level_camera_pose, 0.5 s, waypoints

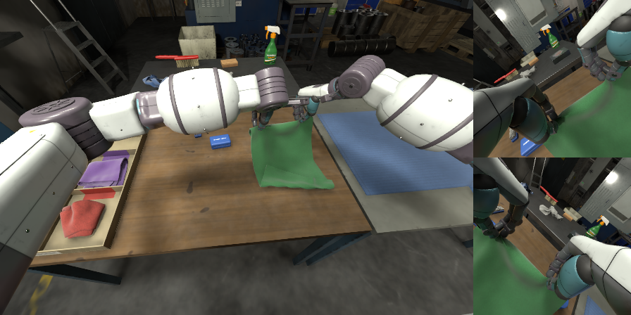R 257 445 570, -1 100 5, -42 -5 90, 0, tips 23 54 151, 30 73 154, 6 69 153. L 89 445 525, 0 100 5, 9 5 -99, 0, tips 23 -52 151, 29 -74 154, 5 -72 153. Base. Head -6 50. Camera 1406, 0 77 64, 100 0 0
R564611392499600505458495590000t500500500i500500500m500500500 L522611381500600505509505401000t500500500i500500500m500500500 B500500500 E500500

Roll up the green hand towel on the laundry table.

R562584400497599511458489590000t502519492i498482493m500496498 L520584389498599511509511401000t501481492i500517493m500506497
